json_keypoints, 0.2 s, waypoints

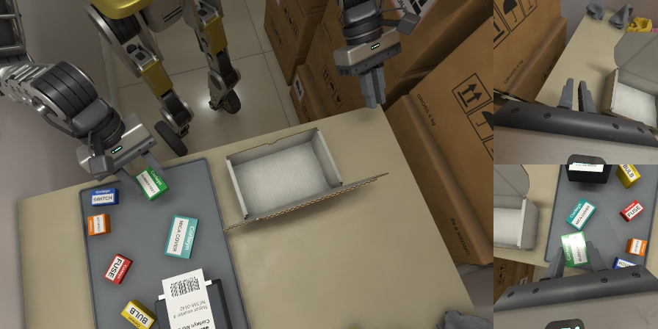R 399 -305 121, 50 -5 -87, -9 -100 0, 39. L 576 135 133, 75 -18 -64, -23 -97 0, 11. Base. Camera 607 -250 642, -20 19 -96, 67 74 1
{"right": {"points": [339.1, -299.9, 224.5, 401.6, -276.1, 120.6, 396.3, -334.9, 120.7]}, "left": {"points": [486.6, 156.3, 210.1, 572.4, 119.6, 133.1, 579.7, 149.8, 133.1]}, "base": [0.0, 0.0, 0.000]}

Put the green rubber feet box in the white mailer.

{"right": {"points": [367.7, -262.2, 228.7, 430.6, -243.9, 124.8, 423.7, -296.4, 124.9]}, "left": {"points": [486.9, 156.6, 209.9, 572.7, 119.8, 132.9, 580.0, 150.0, 132.9]}, "base": [-0.1, 0.0, 0.000]}
